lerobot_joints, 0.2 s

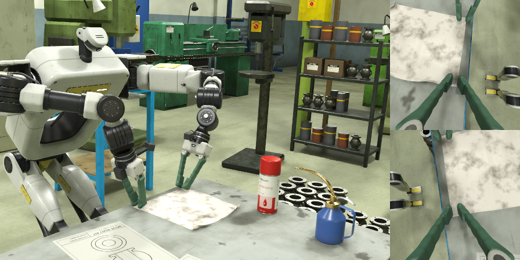R joints 135 34 -103 90 -64 18 60, 645 -179 818, 0 34 -94, 100 -1 0, 13. L joints 128 24 -95 85 -59 15 65, 647 35 819, -1 -50 -87, -100 1 1, 13. Torso joints 279. Camera 1629 -1150 1386, -60 76 -23, 78 63 4
{"right_j1.pos": 135.2, "right_j2.pos": 34.3, "right_j3.pos": -103.5, "right_j4.pos": 90.4, "right_j5.pos": -64.0, "right_j6.pos": 17.6, "right_j7.pos": 59.8, "right_grip.pos": 10, "left_j1.pos": 127.9, "left_j2.pos": 23.6, "left_j3.pos": -95.1, "left_j4.pos": 85.4, "left_j5.pos": -58.8, "left_j6.pos": 15.3, "left_j7.pos": 65.2, "left_grip.pos": 10, "t1.pos": 278.5}

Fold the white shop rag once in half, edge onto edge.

{"right_j1.pos": 135.1, "right_j2.pos": 33.9, "right_j3.pos": -103.6, "right_j4.pos": 89.2, "right_j5.pos": -63.9, "right_j6.pos": 17.8, "right_j7.pos": 59.1, "right_grip.pos": 8, "left_j1.pos": 127.7, "left_j2.pos": 23.2, "left_j3.pos": -95.3, "left_j4.pos": 84.2, "left_j5.pos": -58.6, "left_j6.pos": 15.6, "left_j7.pos": 64.3, "left_grip.pos": 8, "t1.pos": 278.4}
